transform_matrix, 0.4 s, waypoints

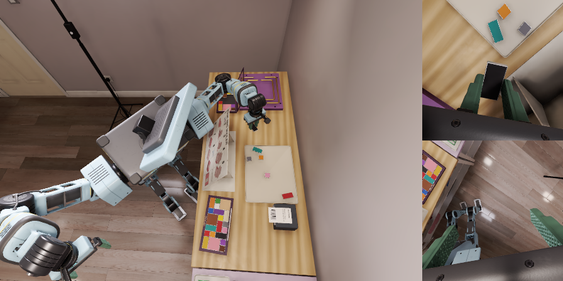R 358 -398 531, 0 0 -100, 0 -100 0, 110. L 261 516 202, 1 -1 -100, -26 -96 0, 28. Base. Camera 690 -109 1310, -41 30 -86, 69 72 -7
right matrix: 1.000 0.001 0.001 0.358 0.001 -1.000 0.000 -0.398 0.001 0.000 -1.000 0.531; gripper: 0.110
left matrix: 0.965 -0.263 0.005 0.261 -0.263 -0.965 -0.006 0.516 0.007 0.004 -1.000 0.202; gripper: 0.028
base: 0.000 0.000 0.000

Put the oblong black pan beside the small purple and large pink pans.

right matrix: 1.000 0.000 0.000 0.358 0.000 -1.000 0.000 -0.398 0.000 0.000 -1.000 0.530
left matrix: 0.985 0.175 -0.004 0.143 0.175 -0.985 0.000 0.571 -0.004 -0.001 -1.000 0.232; gripper: 0.024
